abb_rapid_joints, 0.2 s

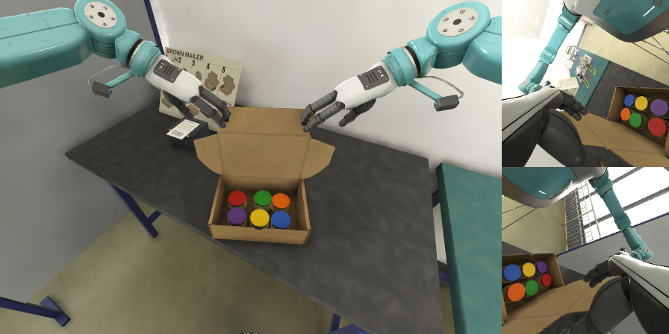R joints 111 44 -98 83 142 -63 -91, 531 -132 1121, 30 29 -91, -40 90 16, 84, tips 15 -3 124, 21 96 126, 4 96 126. L joints 111 44 -98 82 143 -64 -92, 531 137 1122, 30 -29 -91, 41 90 -15, 83, tips 15 3 124, 21 -95 125, 4 -96 125. Torso joints 317. Base. Head 4 46. Camera 145 6 1373, 69 5 -72, 7 -100 0
T_ROB_R: MoveAbsJ [110.6,44.2,-98.0,83.4,142.4,-63.0,-91.4], vmax, fine, tool0;
T_ROB_R: g_MoveTo 83.6;
T_ROB_R: Set_thumb [14.7,-2.7,124.4];
T_ROB_R: Set_index [20.7,96.0,125.7];
T_ROB_R: Set_middle [4.0,95.9,125.8];
T_ROB_L: MoveAbsJ [110.9,44.2,-98.2,82.4,143.1,-64.4,-92.4], vmax, fine, tool0;
T_ROB_L: g_MoveTo 83.1;
T_ROB_L: Set_thumb [14.7,2.7,124.5];
T_ROB_L: Set_index [21.1,-95.3,125.0];
T_ROB_L: Set_middle [3.9,-95.6,125.1];
Set_torso [316.9];
Set_base [0.0,0.0,0.0];
Set_head [4.1,46.1];

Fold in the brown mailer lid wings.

T_ROB_R: MoveAbsJ [107.0,42.8,-98.7,82.4,141.3,-63.2,-95.7], vmax, fine, tool0;
T_ROB_R: g_MoveTo 83.2;
T_ROB_R: Set_thumb [14.8,-2.6,124.4];
T_ROB_R: Set_index [20.7,96.2,125.7];
T_ROB_R: Set_middle [4.0,96.1,125.8];
T_ROB_L: MoveAbsJ [107.3,42.8,-99.0,81.6,142.1,-64.1,-96.4], vmax, fine, tool0;
T_ROB_L: g_MoveTo 83.2;
T_ROB_L: Set_thumb [14.8,2.6,124.5];
T_ROB_L: Set_index [21.1,-95.5,125.0];
T_ROB_L: Set_middle [3.9,-95.8,125.1];
